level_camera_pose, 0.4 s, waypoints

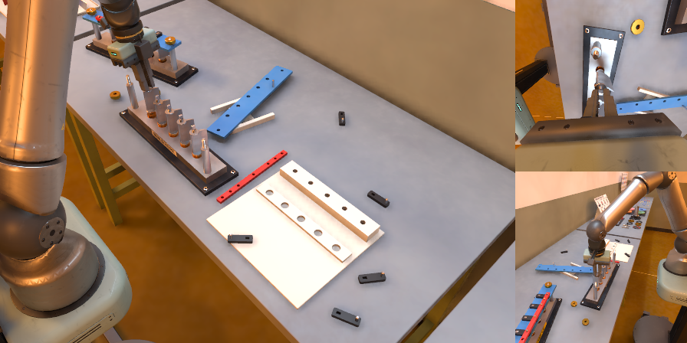R -274 648 927, 15 98 -11, 59 0 81, 9. Camera 782, 0 72 70, 100 1 0
R431662482515598489559500581009

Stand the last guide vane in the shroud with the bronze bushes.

R432665482516598489559499581020
